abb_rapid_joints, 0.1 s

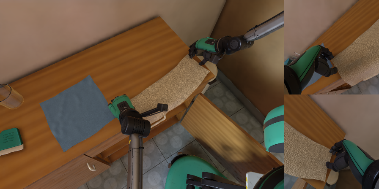R joints 18 134 -75 125 152 17 -20, 256 -576 861, 5 -2 -100, 82 -57 5, 36, tips 15 21 124, 21 72 125, 4 73 125, -13 73 122, -27 75 109. L joints 82 -9 -93 66 50 -47 40, 495 -267 860, 7 -8 -99, -66 74 -11, 36, tips 15 -21 125, 21 -72 125, 4 -72 126, -12 -73 122, -27 -75 109. Torso joints 243. Camera 372 -41 1518, 11 -42 -90, -97 -24 -1
T_ROB_R: MoveAbsJ [18.5,134.2,-75.0,125.1,152.3,17.2,-20.4], vmax, fine, tool0;
T_ROB_R: g_MoveTo 36.1;
T_ROB_R: Set_thumb [15.3,21.2,124.4];
T_ROB_R: Set_index [20.7,72.1,125.1];
T_ROB_R: Set_middle [4.1,72.5,125.4];
T_ROB_R: Set_ring [-12.5,73.0,121.5];
T_ROB_R: Set_little [-27.5,75.2,108.9];
T_ROB_L: MoveAbsJ [82.3,-9.1,-93.1,66.5,50.3,-47.3,40.3], vmax, fine, tool0;
T_ROB_L: g_MoveTo 36.0;
T_ROB_L: Set_thumb [15.0,-21.1,124.6];
T_ROB_L: Set_index [20.8,-71.9,125.4];
T_ROB_L: Set_middle [4.1,-72.4,125.6];
T_ROB_L: Set_ring [-12.4,-73.1,121.8];
T_ROB_L: Set_little [-27.3,-75.0,108.9];
Set_torso [243.1];

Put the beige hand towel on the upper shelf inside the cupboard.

T_ROB_R: MoveAbsJ [17.4,134.9,-74.2,125.0,151.7,15.8,-18.8], vmax, fine, tool0;
T_ROB_R: g_MoveTo 36.4;
T_ROB_R: Set_thumb [15.2,21.3,124.4];
T_ROB_R: Set_index [20.7,72.0,125.1];
T_ROB_R: Set_middle [4.0,73.2,125.5];
T_ROB_R: Set_little [-27.4,75.3,108.8];
T_ROB_L: MoveAbsJ [82.6,-9.2,-93.0,66.5,50.8,-47.9,40.0], vmax, fine, tool0;
T_ROB_L: g_MoveTo 36.4;
T_ROB_L: Set_thumb [14.9,-21.2,124.6];
T_ROB_L: Set_middle [3.9,-73.1,125.5];
T_ROB_L: Set_little [-27.2,-75.1,108.9];
